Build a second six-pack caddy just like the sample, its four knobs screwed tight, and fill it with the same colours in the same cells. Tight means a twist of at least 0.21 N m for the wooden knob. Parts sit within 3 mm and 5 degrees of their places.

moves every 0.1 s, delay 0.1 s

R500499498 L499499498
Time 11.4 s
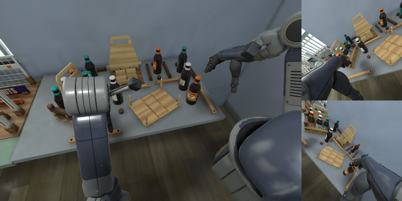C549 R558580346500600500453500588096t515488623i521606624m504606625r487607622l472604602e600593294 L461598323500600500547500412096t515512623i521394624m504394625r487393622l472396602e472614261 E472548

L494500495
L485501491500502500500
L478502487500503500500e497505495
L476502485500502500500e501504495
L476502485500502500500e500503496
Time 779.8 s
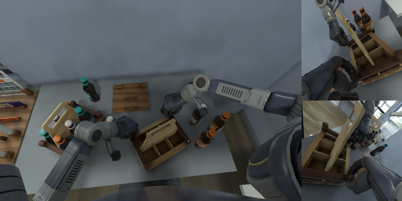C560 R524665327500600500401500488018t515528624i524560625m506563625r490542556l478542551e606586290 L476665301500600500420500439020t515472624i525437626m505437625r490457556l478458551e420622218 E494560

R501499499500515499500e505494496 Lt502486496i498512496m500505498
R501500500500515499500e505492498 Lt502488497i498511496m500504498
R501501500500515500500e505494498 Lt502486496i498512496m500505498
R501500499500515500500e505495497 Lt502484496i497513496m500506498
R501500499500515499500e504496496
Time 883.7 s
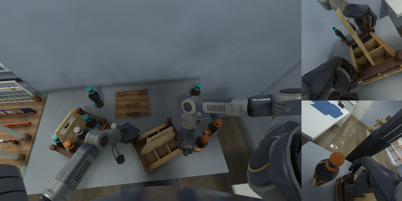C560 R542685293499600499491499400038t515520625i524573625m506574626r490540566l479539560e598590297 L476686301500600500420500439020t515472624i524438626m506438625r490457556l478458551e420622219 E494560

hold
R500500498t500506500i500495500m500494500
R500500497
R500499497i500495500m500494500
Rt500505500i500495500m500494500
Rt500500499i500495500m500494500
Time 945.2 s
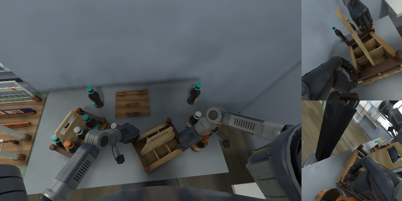C560 R543686293500600500413500451018t512529624i523561626m506564625r490543555l478542551e613592269 L475686301500600500420500439020t515472625i524438626m506438625r490457556l478458551e420623219 E494560

hold
hold
hold
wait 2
R500499499500503500500
R500499499500505500500
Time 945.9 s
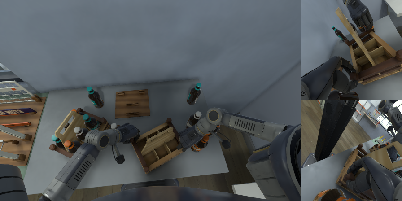C560 R543686293500600500413500451017t514530624i526560626m507564625r490543555l478542551e613592268 L476686301500600500420500439020t515472625i524438626m506438625r490457556l478458551e420623219 E494560

R500500499500506500500
R500500499500506500500t513534485i494481492
R500499499500506500500
R500499499501506500500
R500499500501506499500
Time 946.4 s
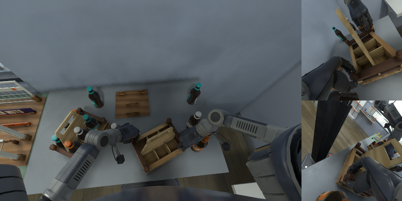C560 R543686293499600500409499459017t513530624i527560626m507564625r490543555l478542551e613592265 L476686301500600500420500439019t515472625i524437626m506438625r490457556l478458551e420623219 E494560

R500499500500506499500
R500499500500505500500t515534485m498482492
hold
R500499500501503500500t516534484i493480491
Rm501484492
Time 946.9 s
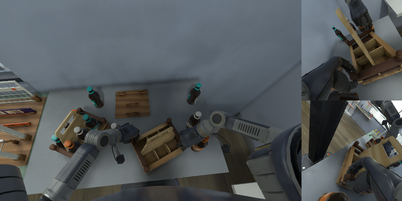C560 R543686293500600500406500466016t513530624i527560626m504563625r490543555l478542551e614592263 L476686301500600500420500439019t515472625i524437626m506438625r490457556l478458551e420623219 E494560

R500499500500503500500
R499499500500503500500
R500499499500503500500t513534485m500486494
R500499499501503500500
R500499499501503500500
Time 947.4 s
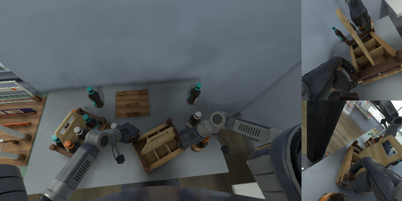C560 R543686293499600500405499469018t516530624i521564626m505562625r490543555l478542551e614593262 L476686301501600500420500440019t515472625i524437626m506437625r490457556l478458551e420623219 E494560

R500499499500503500500t511534485
hold
R500500499500503500500
R500499499500505500500
R500499499500506499500
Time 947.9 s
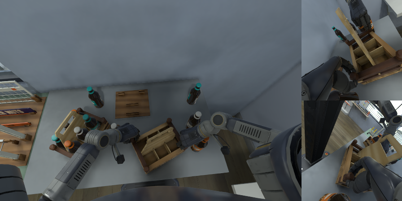C560 R543686293499600500404499472018t516530624i521564626m504561625r490543555l478542551e614593261 L476686301501600500420500439019t515471625i524437626m506437625r490457556l478458551e420623219 E494560

R500499499501506499500
R500499499501506500500e502497496
R500499499500505500500t511534485i499477491
R500499499500504500500
Lt503489497
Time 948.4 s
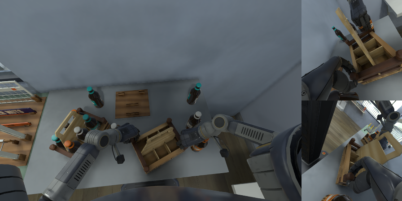C560 R543686293500600500402500481018t514530624i522563626m504562625r490543555l478542551e615592259 L476686301500600500420500439019t515471625i524437626m506437625r490457556l478458551e420623219 E494560

R500499498500503500500
hold
R500499498500502500500
hold
Lt503488497i498511496m500503499
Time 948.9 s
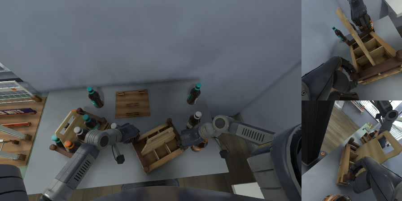C560 R543686293499600500401499483017t514530624i523563626m504562625r490543555l478542551e615592258 L476686301501600500420500440020t515472624i524437626m506437625r490457556l478458551e420623219 E494560

Lt503489497
Lt503488497
Lt504486496i498512496m500504498
Lt504484495m500505498
Li497513496
Lt503487496i497512496m499504499
R500499499501502499500 Lt503489498i497510497m499502500
R500499499501504499500 Lt503488497i498511496m500503499
R500499499500505500500 Lt504486497
R500499499500505500500 Lt504485496i498513496m500504498
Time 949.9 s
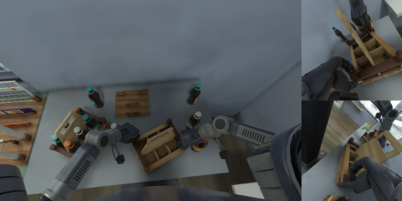C560 R543686293500600500401500485017t514530624i523563626m504562625r490543555l478542551e615592257 L476686301501600500420500440019t515471624i524437626m506437625r490457556l478458551e420623219 E494560

R500499500500506500500 Lt504484495m500505498
R500499500500506500500 Lt503489497i498511497m500502499
R500499499500506500500
R500499499501505500500t512533485i496476490m501486493
R500499499501505499500 Lm500503499
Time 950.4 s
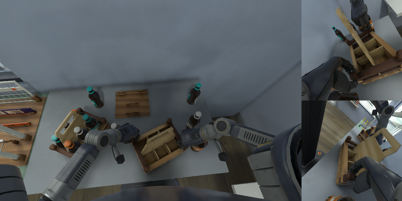C560 R543686293499600500400499495017t512530624i524563626m504562625r490543555l478542551e615592254 L476686301500600500420500439019t515471624i525437626m506437625r490457556l478458551e420623219 E494560

R500499499500506499500
R500499500500506500500t514533485i499477491
R500499500500506500500 Lt503488497i497512496m500504499
R500499500501506500500 Lt503489497i497511496m500503499
hold
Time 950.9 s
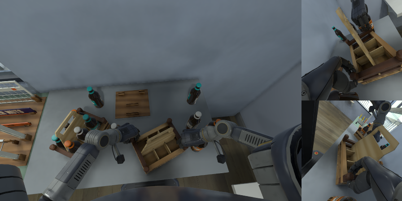C560 R543686293499600500400499502017t512530624i523563626m506562625r490543555l478542551e615592252 L476686301501600500420500439019t515471624i525437626m506437625r490457556l478458551e420623219 E494560

Ri496476490m500487494 Li498511497
hold
R500499499i497477491
Lt503488497
Rt506531486i500474489m500499499 Lt504486496i497511496m500503499
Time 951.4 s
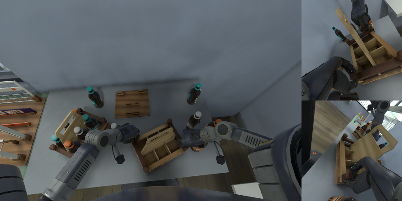C560 R543686293499600501400499505011t519532624i521565627m506551620r490543555l478542551e615592251 L476686301500600500420500440019t515472624i525438626m506438625r490457556l478458551e420623219 E494560

Rt503529488i498474490m500499500 Lt504484496i497512496m499504499
Rt501525490m500501501 Lt504483495m499505498
Rt504523490i489473488m500498499
Rt499510495i494489495 Lt505485496i497514495
Rt500513494i495486495m500495499
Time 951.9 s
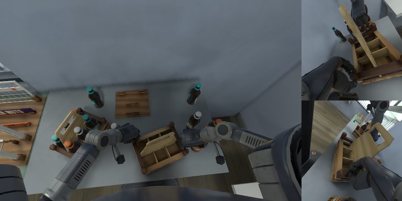C560 R542686293499600501400499506000t519550617i525554624m506550620r490543555l478542551e615592251 L476686301501600500420500440019t514470624i525437626m505437625r490457556l478458551e420623219 E494560

Rt498488507i501499501m501505506r500497511l501497509 L500500499500500500500
Rt498489507i501498501m500504506
Rt498492505i501496500m500502504
Rt498497503i500495500m500499502
Rt500508497i499494498m500496498r500501499l500500499
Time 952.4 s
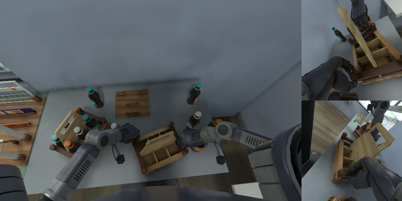C560 R543686293499600501400499505000t515541624i524554626m506552625r490540566l479539559e616592251 L476686301501600500420500440019t514471624i525437626m505438625r490457556l478458551e420623219 E494560

R500498499t502522490i497488494m499489494r500500497l500500498
R499492499t504533482i495482491m498484490r500500497l500500497
R499486499t504530484r500500497
R500484499t504528485i495485493m499486492r500500497l501501497
R500487500r500500497
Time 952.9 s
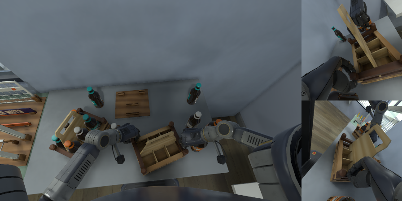C560 R542683293500600501400499505000t516547622i524551625m506549624r490540563l479539557e616590251 L476686301501600500420500440019t514471624i525438625m505438625r490457556l478458551e420623219 E494560

R500493500r500500497l501501498
R499497499i494489495r500501497l500500498
Rt503516490m500494497l500500498
Rr500501497l500500498
R500500498500499500500t502515491i494491495m500496497r500500498
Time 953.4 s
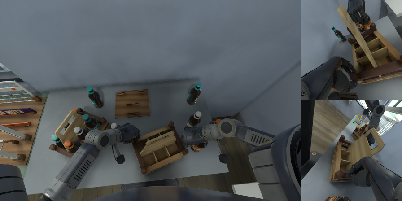C560 R543679293499600501400499505000t516556619i525546624m505541620r490541559l479540553e618588251 L476686301501600500420500440019t514471624i525438625m505438625r490457556l478458551e420623219 E494560

R499499496500494500500t501500498i497501499m501507501r500500502l500500501 Lt507484495
R499499494500489500500t500477505i501517502m500523505r500499504l500499503
R499499493500487500500t501467506i502526502m500528506r500499508l500499507
R499499492500487500500i502521502m501532508r500500506
R499498492500486500500t500466508i502520503
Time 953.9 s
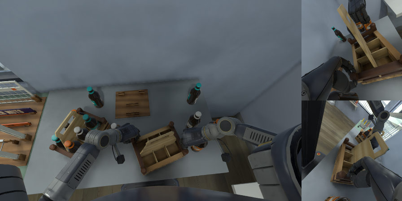C560 R542679291499600500401499489000t516555616i524555623m505546615r490540563l479539557e618587255 L476686301501600500420500440019t514471624i525438625m505438625r490457556l478458551e420623219 E494560

R499498492500485500500t498476504i499511501r500500502
R498499491500484499500t499490501
R499500491500483499500
R499499493500482500500i500501500
R499499495500481500500e496498523
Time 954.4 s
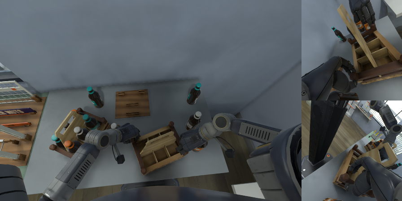C560 R542678287500600500408500460040t515519624i523574625m506574625r490540566l479539559e617587263 L476686301501600500420500440019t514471624i525438625m505438625r490457556l478458551e420623219 E494560

R499500497500481500500
R499500498499481500500
R499500499500480500500
R500500499500479500500
R500500499500480500500
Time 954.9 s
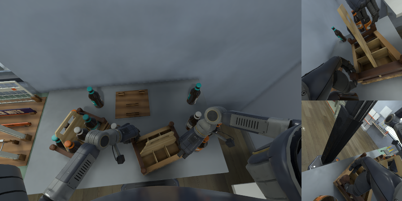C560 R542679286499600500427500432040t515519624i524574625m506574625r490540566l479539559e614587274 L476686301501600500420500440019t514471624i525438625m505438625r490457556l478458551e420623219 E494560

R499500499500480500500
R499500499500480499500e488498525
R500500499500482499500e488498524
R500500500500483500500e489498520
R500500499500483500500
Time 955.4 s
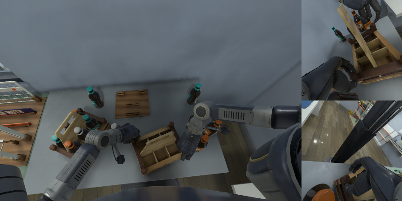C560 R542679286500600499460500408040t515519624i524574625m506574625r490540566l479539559e607587288 L476686301501600500420500440019t514471624i525438625m505438625r490457556l478458551e420623219 E494560

R500500498500484500500
R499501498500485500500
R499501499500486500500
R499502499501487500500
R500502498501487500500
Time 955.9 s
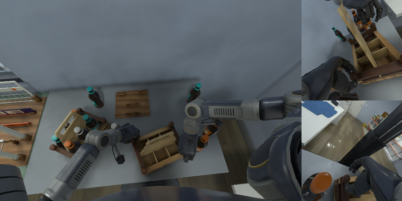C560 R542680286500600499488499401040t515519624i524574625m506574625r490540566l479539559e601587296 L476686301501600500420500440019t514471624i525438625m505438625r490457556l478458551e420623219 E494560

R500501498500489500500
R500500499500494500500
hold
hold
R500501499 Lt508484495i497514495
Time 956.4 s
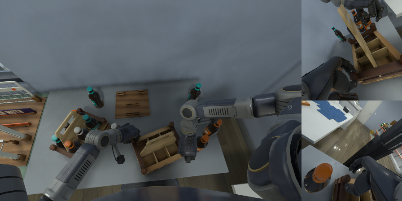C560 R542680286500600500501500400040t515519624i524574625m506574625r490540566l479539559e599587298 L476686301501600500420500440019t514471624i525438625m505438625r490457556l478458551e420623219 E494560

R500503499
R499504499
R499505499
R500505499
R500505498
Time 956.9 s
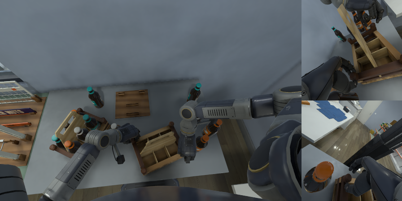C560 R542683286500600500501500400040t515519624i524574625m506574625r490540566l479539559e598589298 L476686301501600500420500440019t515472624i525438625m505438625r490457556l478458551e420623219 E494560

R500505498
R500505499
R500506500
R499506499
R499504499
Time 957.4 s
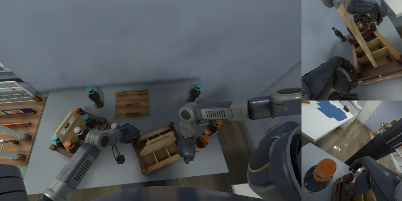C560 R542686286500600500501500400040t515519624i524574625m506574625r490540566l479539559e597590297 L476686301501600500420500440019t515472624i525438625m505438625r490457556l478458551e420623219 E494560

R500502499
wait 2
Rt500503500i500497500m500498500
Rt500506500i500495500m500495500
Ri500495500
Rt500505500i500495500m500495500
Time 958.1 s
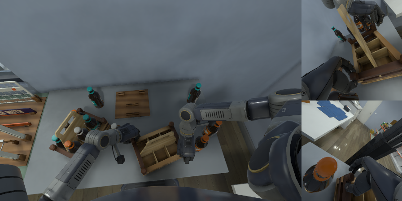C560 R542686286500600500501500400035t515521625i524572625m506572625r490540566l479539559e597591297 L476686301501600500420500440019t515472624i525438625m505438625r490457556l478458551e420623219 E494560

Rt500504500i500495500m500495500
Rt500504500i500495500
Rt500502500i500495500m500495500
Rt500499500i500495500m500495500
Rt500499500i500499500m500495500
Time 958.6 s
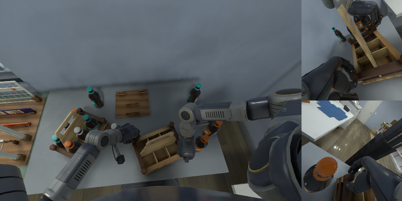C560 R542686286500600500501500400023t515526625i524564626m506564625r490540566l479539559e597591297 L476686301501600500420500440019t515472624i525438625m505438625r490457556l478458551e420623219 E494560

Rt501512497i499495498m500497498r500501499
Rt502526492i498490496m500493496r500500497l500500498
R499500500500502500500t503532488i498487495m500489494e499498502
R499499499500504500500t503529489r500500497l501500497e501498500
R499499498500505500500i498486495m499487494r500500497e504500497
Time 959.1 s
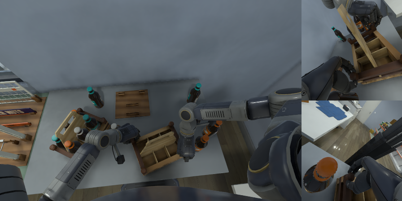C560 R542687286500600500498500400019t515529624i524562625m507563625r490540563l479539557e597591297 L476686301501600500420500440019t515472624i525438625m505438625r490457556l478458551e420623219 E494560

R500499498500506500500r500500497l501501498
R500499499500506500500t503529489i497485495m499486494r500500497l500500498 L499499499
R499499499500506500500t504532486i497484494m499484493r500500497l500500498
R499499499500506500500l500500498
R499499499500505500500t506532487r500501498l500501498
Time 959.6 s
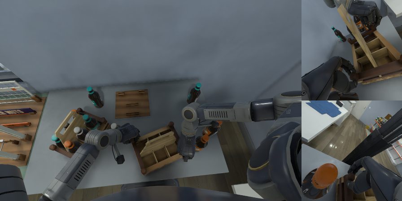C560 R542686286500600500488500401018t513529624i524561625m506564625r491540559l479540554e599591295 L476686301500600500420500440019t515472624i525438625m505438625r490457556l478458551e420623219 E494560

R499499499500506500500l500501498
R499499499500506500500
R499499499501506500500r499501499l500501499
R499499499501506500500
R499499499500506500500t509532486m500483492r499501499
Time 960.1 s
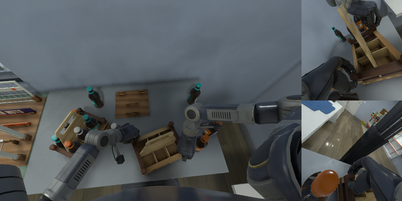C560 R542686286500600500477500403018t511530624i524561625m505564625r490541557l479541551e602591292 L476686301500600500420500440019t515472624i525438625m505438625r490457556l478458551e420623219 E494560

R499499499500506500500
R499499499500505500500
R499499499500504500500t511532487r500501499
hold
R499499499501502500500
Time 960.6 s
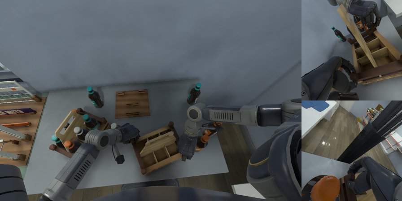C560 R542686286500600499470499405017t510530624i524560625m506564625r490542556l478541551e603591290 L476686301500600500420500440019t515472624i525438625m505438625r490457556l478458551e420623219 E494560

R499499499501503500500t513533487
R499499499500503500500
R499499500500503500500
hold
R499499499501502500500t513532486
